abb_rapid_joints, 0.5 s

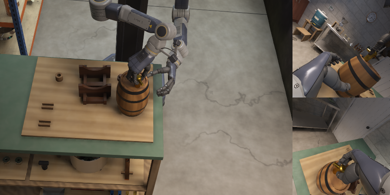R joints -14 95 -84 38 53 -109 103, 615 1 242, 0 1 -100, 52 -86 -1, 15, tips 14 29 124, 23 58 125, 5 61 125, -10 43 56, -22 42 51. L joints -62 -7 56 99 64 -22 27, 536 81 122, 46 -88 -14, -88 -47 0, 79, tips 15 0 124, 21 -94 125, 4 -94 125, -12 -95 122, -27 -93 108. Torso joints 565. Base. Camera 1653 -117 1543, -59 9 -80, 3 100 9
T_ROB_R: MoveAbsJ [-13.8,95.1,-84.2,38.3,52.6,-108.6,102.8], vmax, fine, tool0;
T_ROB_R: g_MoveTo 15.4;
T_ROB_R: Set_thumb [13.8,29.2,123.6];
T_ROB_R: Set_index [23.3,58.1,124.6];
T_ROB_R: Set_middle [4.5,61.0,124.7];
T_ROB_R: Set_ring [-10.2,43.4,55.8];
T_ROB_R: Set_little [-21.9,41.6,50.9];
T_ROB_L: MoveAbsJ [-62.0,-7.1,56.4,99.4,63.8,-21.9,27.2], vmax, fine, tool0;
T_ROB_L: g_MoveTo 79.5;
T_ROB_L: Set_thumb [15.2,0.2,124.2];
T_ROB_L: Set_index [21.0,-94.3,125.3];
T_ROB_L: Set_middle [4.1,-94.3,125.3];
T_ROB_L: Set_ring [-12.5,-95.2,121.6];
T_ROB_L: Set_little [-26.9,-92.6,107.9];
Set_torso [565.3];
Set_base [0.0,0.0,0.0];

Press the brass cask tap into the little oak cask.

T_ROB_R: MoveAbsJ [-14.0,93.8,-84.3,37.7,52.3,-107.5,103.0], vmax, fine, tool0;
T_ROB_R: g_MoveTo 0.4;
T_ROB_R: Set_thumb [18.0,57.1,113.6];
T_ROB_R: Set_index [21.2,46.5,120.0];
T_ROB_R: Set_middle [5.5,46.9,119.2];
T_ROB_R: Set_ring [-10.2,43.1,55.7];
T_ROB_R: Set_little [-21.5,41.6,50.9];
T_ROB_L: MoveAbsJ [-61.9,-6.4,56.9,99.0,63.7,-22.6,26.8], vmax, fine, tool0;
T_ROB_L: g_MoveTo 79.3;
T_ROB_L: Set_thumb [15.3,0.4,124.2];
T_ROB_L: Set_index [21.0,-93.7,125.2];
T_ROB_L: Set_middle [4.1,-94.4,125.3];
T_ROB_L: Set_ring [-12.5,-95.0,121.6];
T_ROB_L: Set_little [-28.2,-96.0,106.4];
